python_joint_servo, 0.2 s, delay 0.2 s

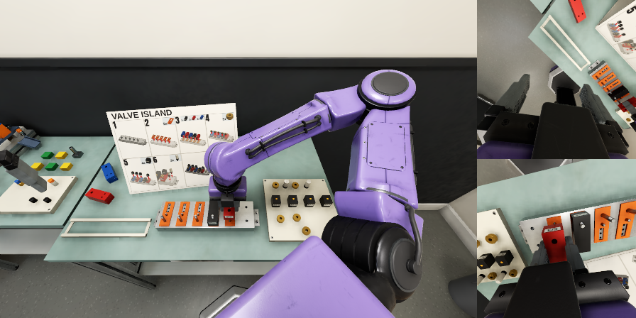R joints 127 55 54 137 -55 -85 -46, 344 -168 100, 0 0 -100, 57 82 0, 32. L joints 162 4 7 90 19 -86 32, 514 225 295, 0 0 -100, 0 -100 0, 94. Torso joints 714. Base. Head -34 49. Camera 115 -44 607, 55 -37 -75, -56 -83 0
right.servo_j([2.215, 0.952, 0.936, 2.399, -0.952, -1.489, -0.804])
right.gripper.move(0.032)
left.servo_j([2.827, 0.067, 0.118, 1.568, 0.335, -1.508, 0.562])
left.gripper.move(0.094)
torso.move(0.714)
base.move(0.000, 0.000, 0.000)
head.move(-0.600, 0.849)

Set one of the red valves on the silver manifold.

right.servo_j([2.193, 0.946, 0.924, 2.394, -0.989, -1.468, -0.806])
right.gripper.move(0.024)
left.servo_j([2.826, 0.067, 0.118, 1.567, 0.335, -1.508, 0.562])
head.move(-0.597, 0.847)
